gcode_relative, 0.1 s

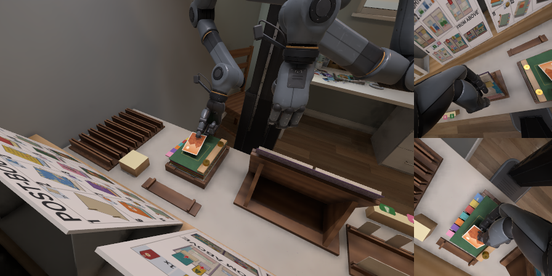R 301 -134 100, 89 3 -45, -45 -1 -89, 0, tips 17 41 123, 24 55 124, 6 53 124, -14 43 56. L 306 86 271, -44 -8 -90, -83 -34 44, 10, tips 17 -33 124, 25 -60 124, 6 -61 125, -14 -61 121. Base. Camera 746 123 513, -69 -35 -64, -50 86 8

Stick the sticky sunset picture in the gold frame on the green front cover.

T1 G91 G1 X0.0 Y1.6 Z-1.2
T2 G91 G1 X0.0 Y0.0 Z0.0 A0.0 B0.0 C0.0 S10.6
